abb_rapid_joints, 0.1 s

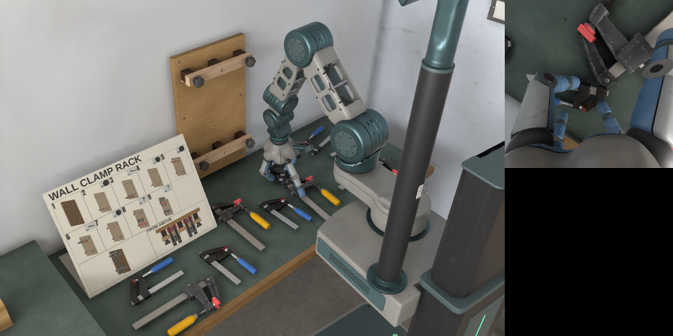R joints -1 -8 38 127 11 9 -80, 556 -9 30, 13 -17 -98, 7 98 -16, 50, tips 0 -35 157, 125 0 137, 0 35 157, -77 0 162. Torso joints 557. Base. Camera -533 855 1119, 65 -45 -61, -57 -82 0
MoveAbsJ [-0.9,-7.9,38.2,127.0,10.7,9.0,-80.0], vmax, fine, tool0;
g_MoveTo 50.3;
Set_thumb [0.0,-34.8,156.5];
Set_index [125.0,0.0,137.0];
Set_middle [0.0,34.6,157.2];
Set_ring [-77.1,0.0,161.8];
Set_torso [556.8];
Set_base [0.0,0.0,0.0];

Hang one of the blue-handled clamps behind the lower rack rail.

MoveAbsJ [-1.0,-7.9,37.6,127.0,10.7,9.5,-80.0], vmax, fine, tool0;
g_MoveTo 35.5;
Set_thumb [0.0,-15.6,149.5];
Set_index [125.6,0.0,137.0];
Set_middle [0.0,1.5,141.0];
Set_ring [-77.1,0.0,161.7];
Set_base [0.2,0.0,0.0];
